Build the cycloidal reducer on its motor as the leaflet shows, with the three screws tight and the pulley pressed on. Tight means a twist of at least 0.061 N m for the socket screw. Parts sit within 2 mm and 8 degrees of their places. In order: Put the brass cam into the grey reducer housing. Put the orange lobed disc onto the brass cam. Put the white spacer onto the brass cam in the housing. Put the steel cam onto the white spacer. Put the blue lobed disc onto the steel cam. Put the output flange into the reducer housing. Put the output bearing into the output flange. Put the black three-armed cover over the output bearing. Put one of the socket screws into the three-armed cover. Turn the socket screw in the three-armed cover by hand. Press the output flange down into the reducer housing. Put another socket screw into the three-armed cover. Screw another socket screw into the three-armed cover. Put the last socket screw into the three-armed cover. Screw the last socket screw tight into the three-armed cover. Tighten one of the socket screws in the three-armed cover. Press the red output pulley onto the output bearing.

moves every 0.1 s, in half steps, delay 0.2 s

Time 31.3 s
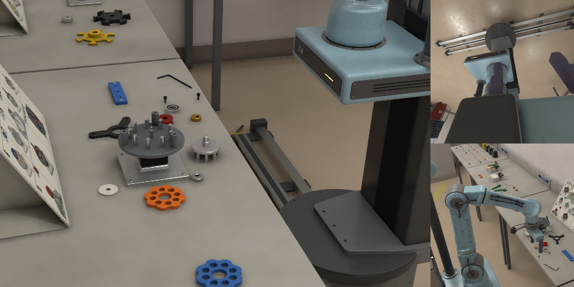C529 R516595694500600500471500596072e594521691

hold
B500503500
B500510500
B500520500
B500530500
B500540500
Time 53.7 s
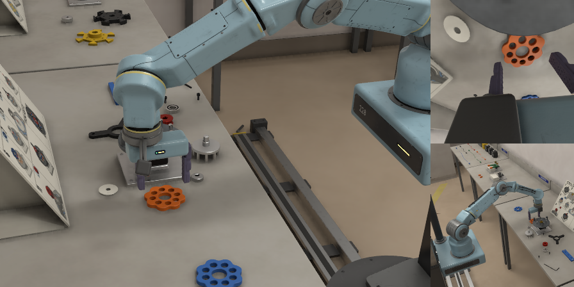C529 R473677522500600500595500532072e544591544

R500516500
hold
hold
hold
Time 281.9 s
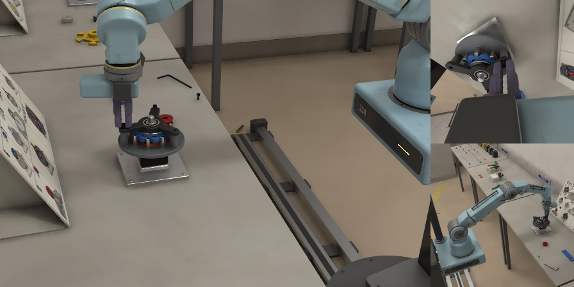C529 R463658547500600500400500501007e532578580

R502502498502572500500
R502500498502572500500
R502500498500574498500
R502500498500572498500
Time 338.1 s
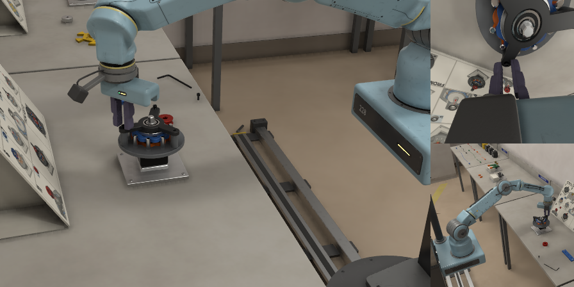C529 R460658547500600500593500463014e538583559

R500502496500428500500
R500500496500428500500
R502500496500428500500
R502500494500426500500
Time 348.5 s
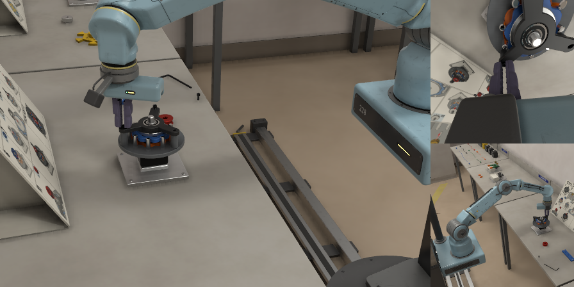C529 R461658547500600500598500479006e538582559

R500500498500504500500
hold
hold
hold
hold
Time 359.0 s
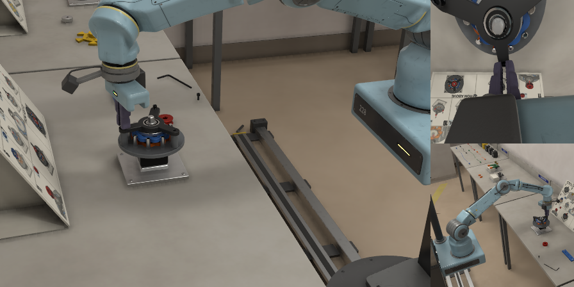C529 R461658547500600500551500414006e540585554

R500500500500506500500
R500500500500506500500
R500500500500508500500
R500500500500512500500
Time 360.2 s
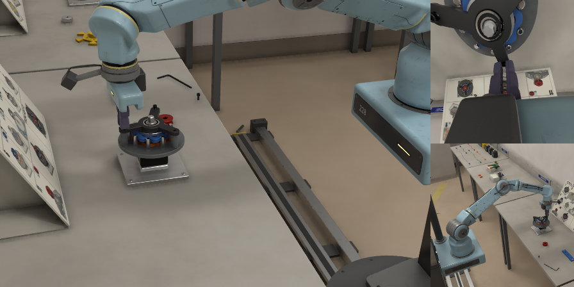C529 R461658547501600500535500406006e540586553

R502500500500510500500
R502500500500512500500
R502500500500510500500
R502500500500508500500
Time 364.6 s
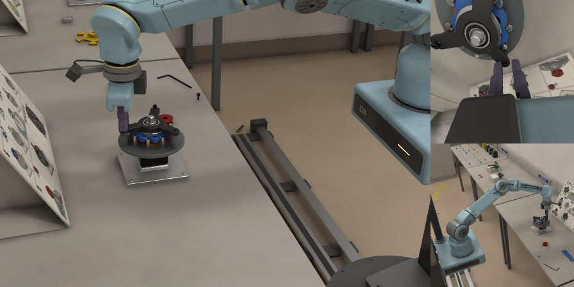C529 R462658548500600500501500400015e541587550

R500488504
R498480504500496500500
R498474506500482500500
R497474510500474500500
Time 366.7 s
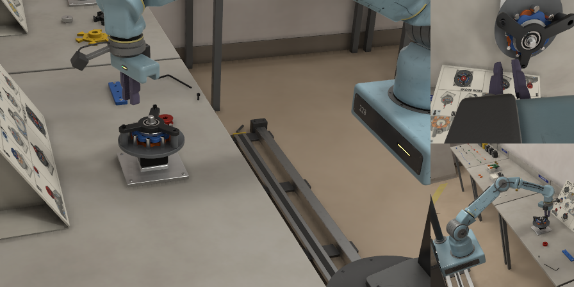C529 R463651561500600500567500425015e541576561

R503498522500466500500
R504498524500466500500
R508500533500466500500
R514506537500468500500
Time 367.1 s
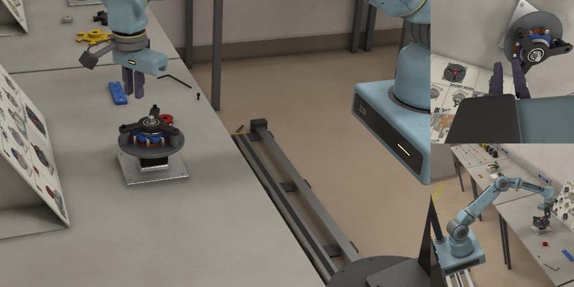C529 R464651566500600500584500445015e541572565

R517508541500468500500
R520506539500468500500
R519504541500468500500
R518504539500468500500
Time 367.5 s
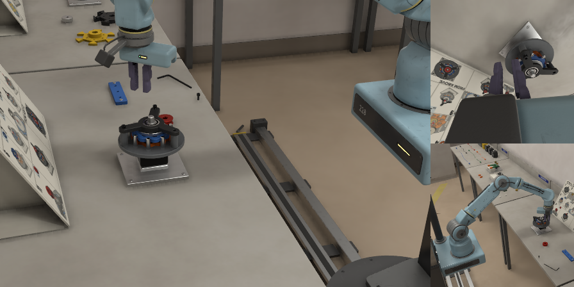C529 R467652574500600500595500468015e541568571

R517504541500470500500
R519504541500468498500
R519504541502468498500
R517506541502468500500
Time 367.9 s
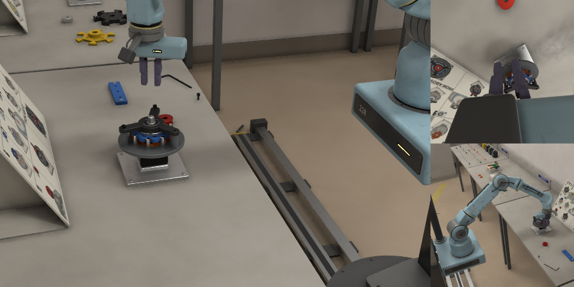C529 R471653584500600500600500496015e543562579

R518506539500468500500
R515506541500470500500
R518506539500470500500
R520506539500468500500
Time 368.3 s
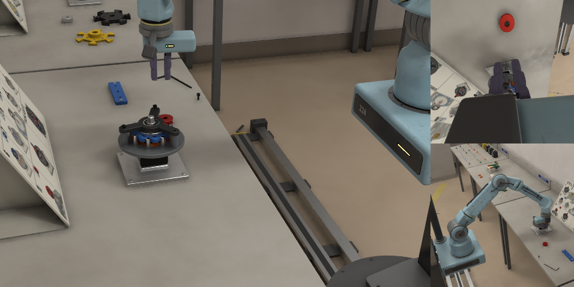C529 R475654592500600500598500518015e544559584

R520508539500468500500
R518514535500468500500
R518516531500468500500
R520514531500468500500
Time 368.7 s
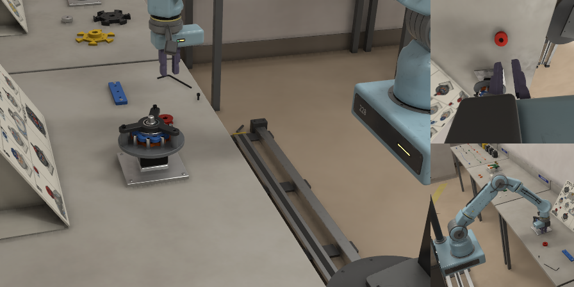C529 R480656602500600500590500544015e544556593

R520516533500468500500
R520516531500468500500
R520516531500468500500
R518516531500468500500
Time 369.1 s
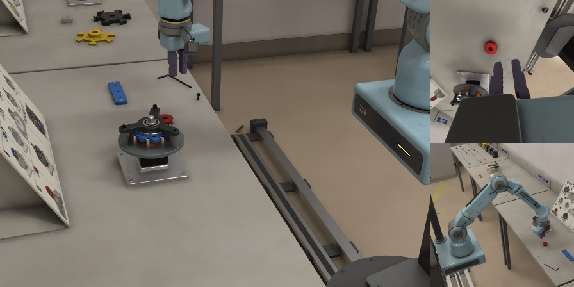C529 R484659609499600500576501565015e545554599

R518518529500468500500
R518518529502468500500
R520516531500468500500
R520514531500470500500
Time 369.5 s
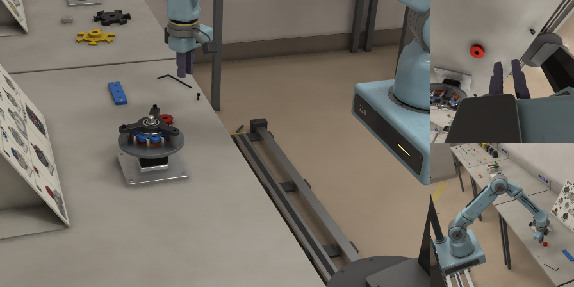C529 R488663615499600500560501580015e545554605

R516518527500476500500
R511522517500484500500
R509526515500486498500
R507526514500486500500
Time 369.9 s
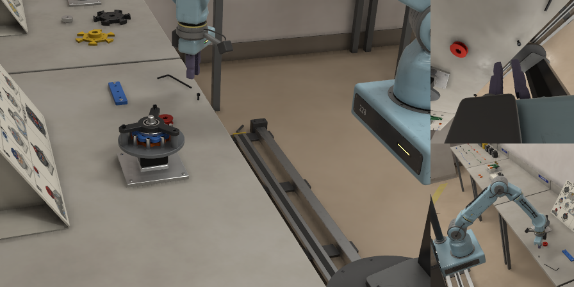C529 R492667622499600500540501592015e545555612

R505524516500488500500
R507524516500488500500
R507526516500486500500
R507524514500488500500
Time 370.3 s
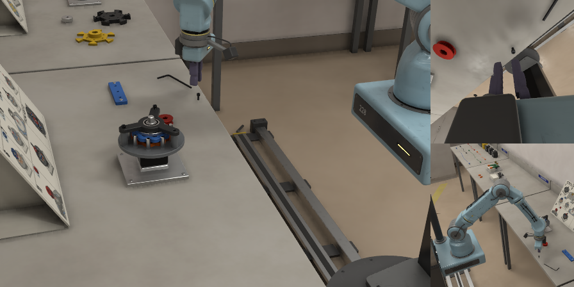C529 R493672625500600500531500595015e543557615

R505514510500492500500
hold
hold
hold
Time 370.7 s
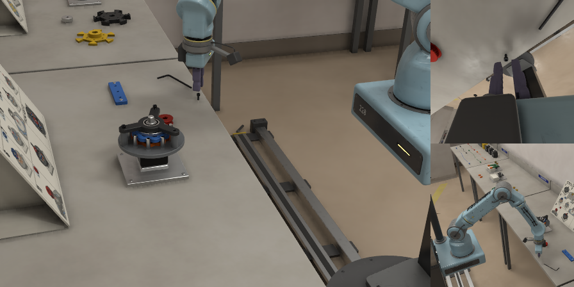C529 R495677628500600500523501597015e542559619

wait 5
R500504500
R500508500
R500510500
R500508498
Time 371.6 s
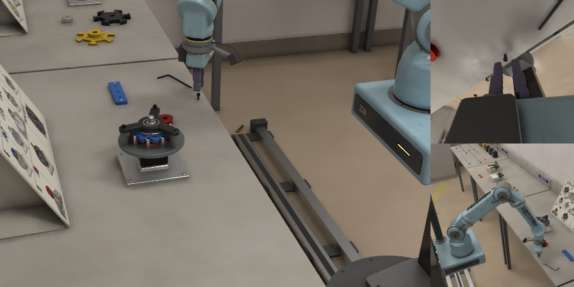C529 R495677628500600500523500597015e542559619

R500508498
R500508498
R500506500
R500506500
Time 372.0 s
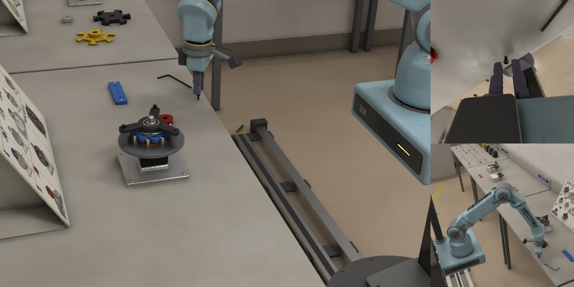C529 R495679628500600500523500597015e541561619

R500506500
R500508500
R502506500
hold
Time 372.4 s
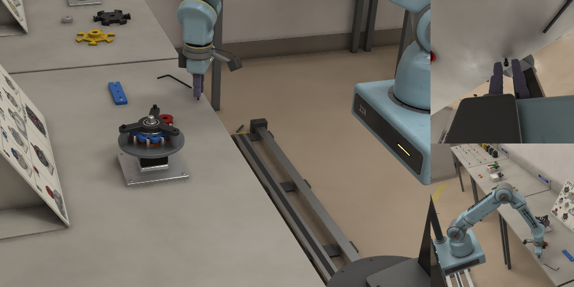C529 R495681628500600500523500597015e540562619

hold
hold
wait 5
R498500502500500500497
R498500502500500500507
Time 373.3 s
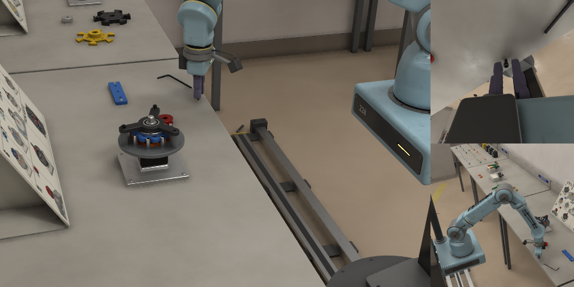C529 R495681628500600500523500597015e540562619

hold
R500500502
hold
hold
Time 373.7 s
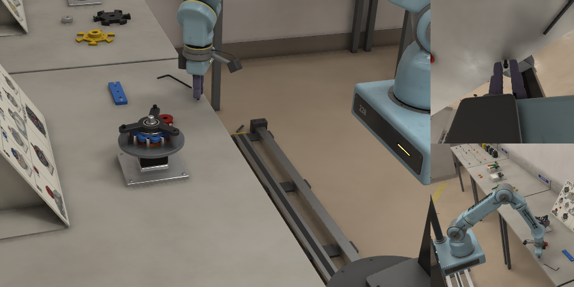C529 R495681628500600500523500597012e540562619

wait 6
R500500502
R500502502500500500497
hold
R500500500
hold
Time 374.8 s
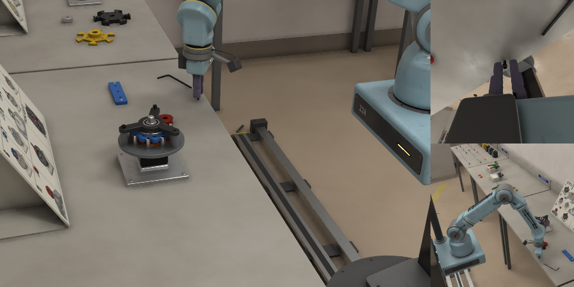C529 R495681628500600500523500597011e540562619

hold
hold
hold
R500500500500500500503
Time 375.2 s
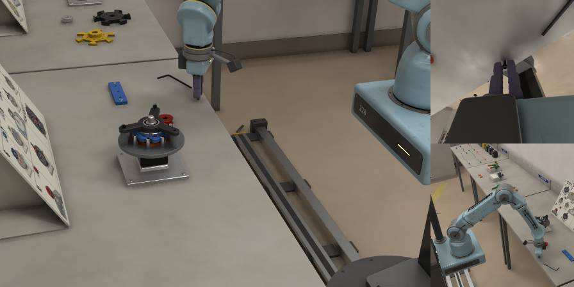C529 R495681628500600500523500597008e540562619

R500500500500500500503
R500500500500500500503
R500500500500500500496
hold
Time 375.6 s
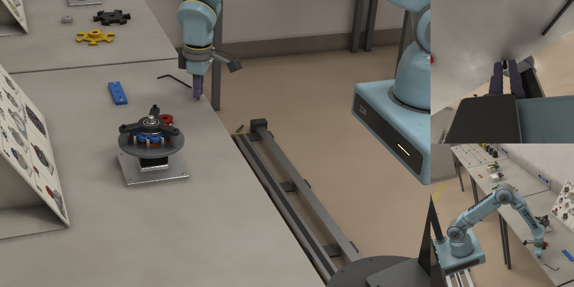C529 R495681628500600500523500597011e540562619

R500500500500500500497
hold
hold
hold
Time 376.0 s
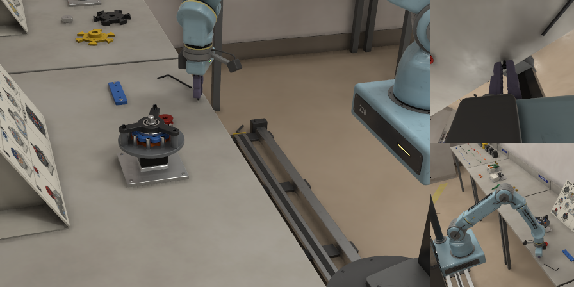C529 R495681628500600500523500597007e540562619

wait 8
R500488500
R500476496500498500500
R503472488500486500500
R501472478500474500500
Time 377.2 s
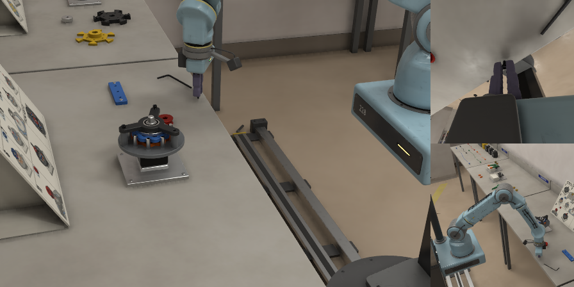C529 R495679628500600500523500597007e540562619

R502470474500468500500
R502470472500466500500
R502472474500466500500
R502476472500466500500
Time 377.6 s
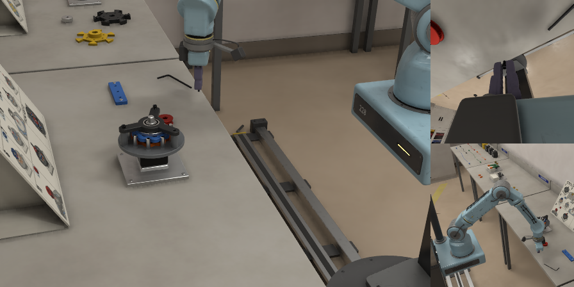C529 R495673624500600500503500600007e544557618

R500478468500466500500
R500482462500466500500
R498486462500466500500
R499486460500466500500
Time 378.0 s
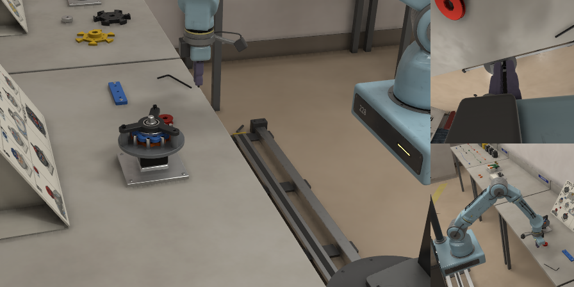C529 R495667616500600500474500596007e547553616

R498486462500464500500
R500486462500464500500
R500486462500466500500
R501486460500464500500
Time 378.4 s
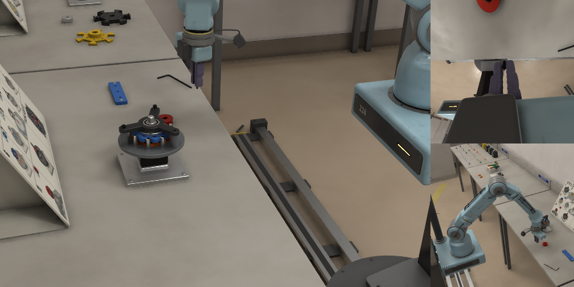C529 R495665608500600500451500587007e548552614

R500484462500464500500
R500484464500466500500
R500484464500466500500
R500484466500466500500
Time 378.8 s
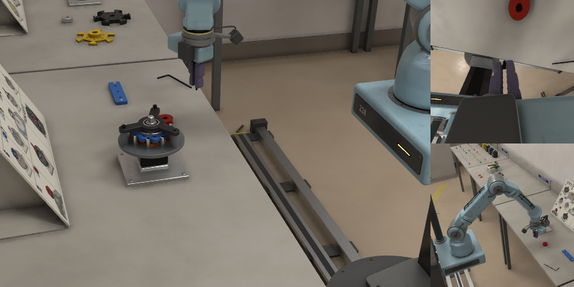C529 R495661600500600500430500571007e549550612

R500486464498464500500
R500486464498464500500
R500486464500466500500
R500486462500466500500
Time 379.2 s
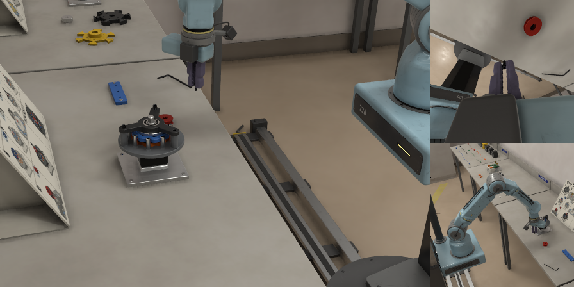C529 R495658592500600499413500550007e550549610

R498486462500466500500
R498486462500464500500
R498486462500464500500
R498486462500464500500
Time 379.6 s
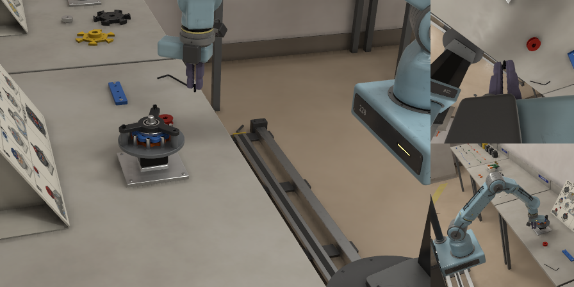C529 R495655584500600500403500525007e550549608

R496490464500466500500
R494494466500468500500
R492498467500470500500
R492498467500468500500
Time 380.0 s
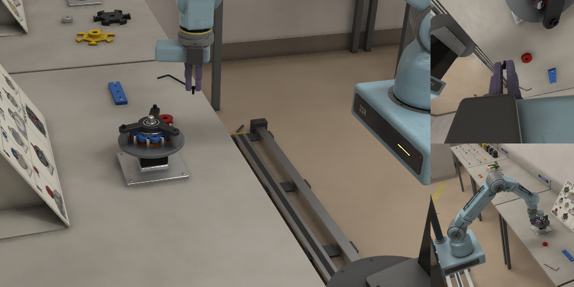C529 R494652576500600500400500498007e550549606

R492496467500468500500
R492496465500468500500
R494498468500468500500
R494500468498468500500
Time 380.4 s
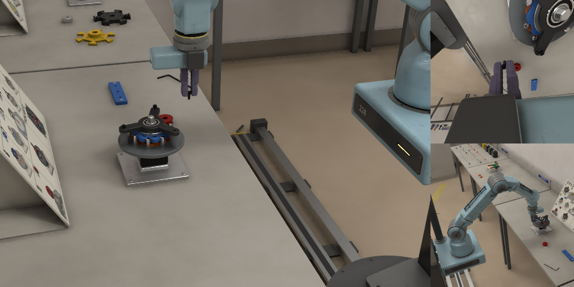C529 R492651568500600500404500474007e548551604

R494498468498468500500
R492498467500468500500
R492500467500468500500
R492498467500468500500
